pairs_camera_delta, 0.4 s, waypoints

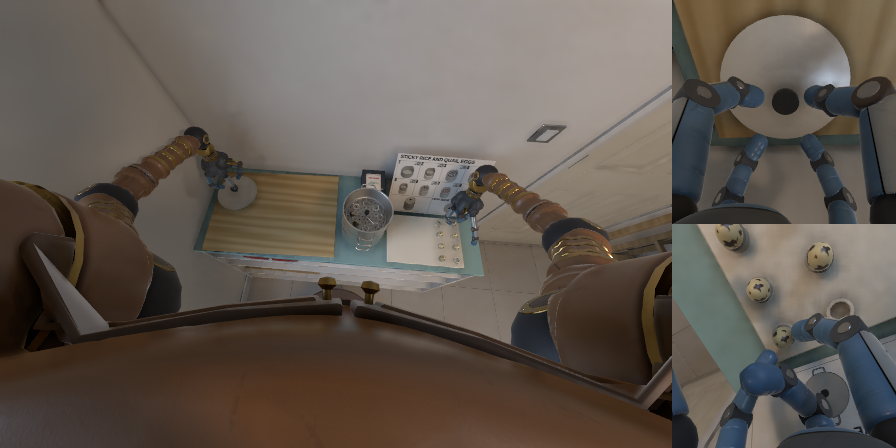R 582 -15 1092, 1 61 79, -21 -77 60, 96, tips 0 -141 158, 24 0 179, 0 -26 113, -25 0 179. L -520 -209 1097, 0 40 92, 64 71 -31, 64, tips 0 42 179, 41 0 179, 0 -41 179, -41 0 179. Base. Camera 1049, 0 -39 -92

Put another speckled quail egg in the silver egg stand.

R: position x=+1 y=+8 z=+8 rotation rx=+0.4 ry=+0.2 rz=+0.2 grip=-1 thumb thumb_x=+0 thumb_y=+0 thumb_z=+0 index index_x=+0 index_y=+0 index_z=+0 middle middle_x=+0 middle_y=+0 middle_z=+0 ring ring_x=+0 ring_y=+0 ring_z=+0 | L: position x=+0 y=+0 z=+0 rotation rx=+0.0 ry=+0.1 rz=+0.0 grip=+1 thumb thumb_x=+0 thumb_y=+0 thumb_z=+0 index index_x=+1 index_y=+0 index_z=+0 middle middle_x=+0 middle_y=+0 middle_z=+0 ring ring_x=+0 ring_y=+0 ring_z=+1 | base forward=+0 left=+0 turn_left=+0.0
